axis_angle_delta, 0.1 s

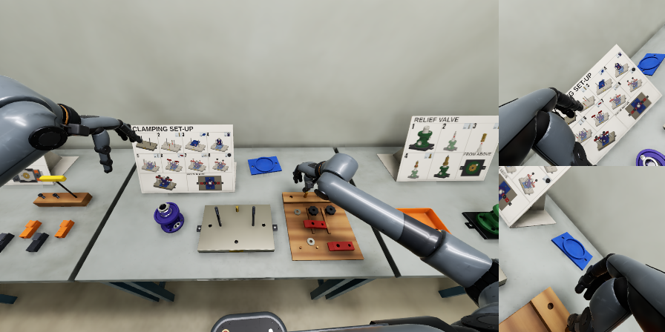R 554 -238 111, 0 0 -100, 96 27 0, 32, tips 17 23 123, 26 71 125, 6 71 125, -13 40 66. L 521 317 346, 0 0 -100, -98 22 0, 96, tips 17 13 122, 29 -106 123, 6 -107 125, -18 -107 121. Base. Head -4 47. Camera 130 -5 686, 68 -4 -73, -6 -100 0

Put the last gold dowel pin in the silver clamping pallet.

right position: 0.4 -2.8 -1.6; rotation: 0.00 0.01 1.00 1.0; gripper: 3.2; thumb: 0.0 0.0 0.0; index: 0.0 0.0 0.0; middle: 0.0 0.0 0.0; ring: 0.0 0.0 0.0
left position: 0.0 0.0 0.0; thumb: 0.0 0.0 0.0; index: 0.0 0.0 0.0; middle: 0.0 0.0 0.0
base: 0.0 0.0 0.0
head: -0.1 0.0
